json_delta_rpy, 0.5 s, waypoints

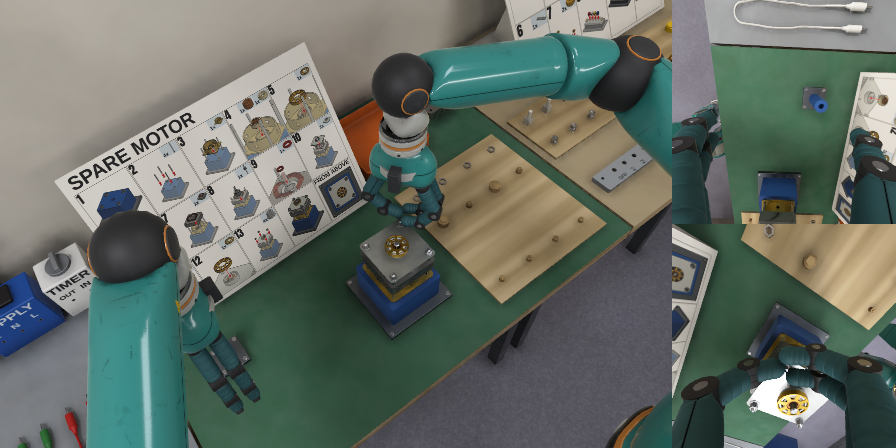R 549 -94 126, -5 9 -99, -93 -35 2, 0, tips 0 -7 129, 12 4 129, -12 9 131. L 596 225 172, 0 0 -100, 97 -25 0, 126, tips 0 76 146, 12 -74 147, -12 -74 147. Base. Camera 277 262 778, 44 -36 -82, -75 -65 -11

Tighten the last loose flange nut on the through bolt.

{"right": {"position": {"x": -2.6, "y": 0.6, "z": 0.6}, "rotation": {"roll": -1.8, "pitch": 1.9, "yaw": -25.8}, "thumb": {"thumb_x": 0.0, "thumb_y": 0.4, "thumb_z": -0.2}, "index": {"index_x": 0.0, "index_y": -0.5, "index_z": -0.2}, "middle": {"middle_x": 0.0, "middle_y": -0.4, "middle_z": 0.0}}, "left": {"position": {"x": -0.1, "y": 0.4, "z": -0.2}, "thumb": {"thumb_x": 0.0, "thumb_y": -0.1, "thumb_z": 0.1}, "index": {"index_x": 0.0, "index_y": 0.1, "index_z": 0.1}, "middle": {"middle_x": 0.0, "middle_y": 0.1, "middle_z": 0.1}}}
